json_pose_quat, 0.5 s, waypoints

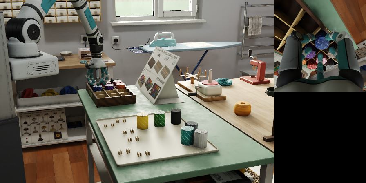R 533 223 899, 0 0 -100, 45 89 0, 58, tips 0 -37 147, 35 -12 147, 21 30 147, -22 30 146, -35 -11 147. Base. Camera -382 -1441 1396, 56 78 -28, 81 -59 -1
{"arm": {"position": [0.533, 0.223, 0.899], "rotation": [0.000, -0.232, -0.973, -0.002], "gripper": 0.058, "thumb": [0.000, -0.037, 0.147], "index": [0.035, -0.012, 0.147], "middle": [0.021, 0.030, 0.147], "ring": [-0.022, 0.030, 0.146], "little": [-0.035, -0.011, 0.147]}, "base": [0.000, 0.000, 0.000]}

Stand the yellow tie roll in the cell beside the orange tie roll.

{"arm": {"position": [0.512, 0.070, 0.928], "rotation": [0.001, -0.277, -0.961, -0.001], "gripper": 0.063, "thumb": [0.000, -0.039, 0.147], "index": [0.037, -0.012, 0.147], "middle": [0.023, 0.032, 0.147], "ring": [-0.023, 0.032, 0.147], "little": [-0.038, -0.012, 0.147]}}
